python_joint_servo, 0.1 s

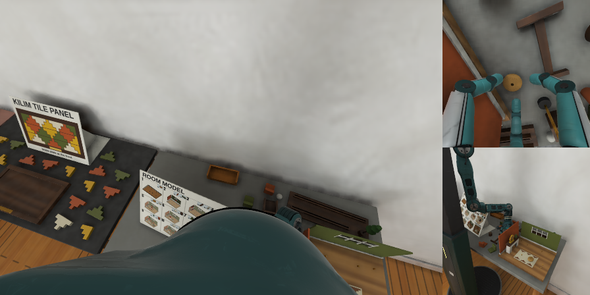R joints 37 -3 88 -39 -96 -74, 241 -207 39, 0 -1 -100, 80 60 -1, 55, tips 0 -36 153, 31 18 152, -31 18 152. Torso joints 839. Base. Camera 98 17 922, 54 13 -83, 24 -97 0
arm.servo_j([0.642, -0.059, 1.528, -0.678, -1.669, -1.285])
arm.gripper.move(0.055)
arm.move_thumb(0.000, -0.036, 0.153)
arm.move_index(0.031, 0.018, 0.152)
arm.move_middle(-0.031, 0.018, 0.152)
torso.move(0.839)
base.move(0.000, 0.000, 0.000)

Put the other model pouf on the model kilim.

arm.servo_j([0.637, -0.055, 1.504, -0.681, -1.651, -1.264])
arm.move_index(0.030, 0.017, 0.152)
arm.move_middle(-0.031, 0.017, 0.152)
